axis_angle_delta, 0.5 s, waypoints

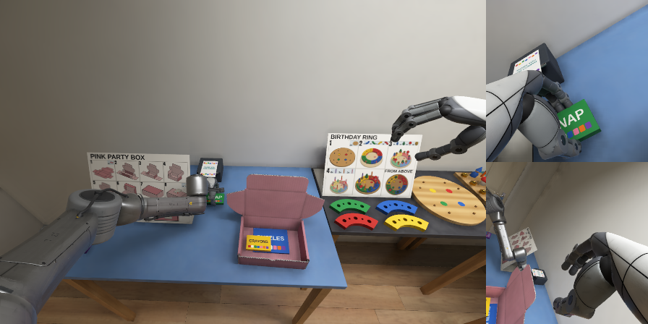R 487 -353 1329, 27 39 -88, 50 72 47, 48, tips 13 19 134, 25 83 135, 7 83 135, -11 84 131. L 759 130 819, 0 -12 -99, -100 -1 0, 53, tips 12 -13 134, 25 -82 135, 6 -83 135, -11 -83 131. Base. Head 0 41. Camera 140 -2 1590, 75 0 -66, 0 -100 0

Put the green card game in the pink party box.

right position: 0.0 0.0 0.0; rotation: -0.87 -0.48 -0.07 0.1; gripper: 4.8; thumb: 0.0 0.0 0.0; index: 0.0 0.0 0.0; middle: 0.0 0.0 0.0; ring: 0.0 0.0 0.0
left position: -1.0 0.0 8.7; gripper: 3.8; thumb: 0.0 -1.9 -0.2; index: -0.2 1.0 -0.1; middle: 0.0 0.5 -0.1; ring: 0.0 0.3 0.0
base: 0.0 0.0 0.0
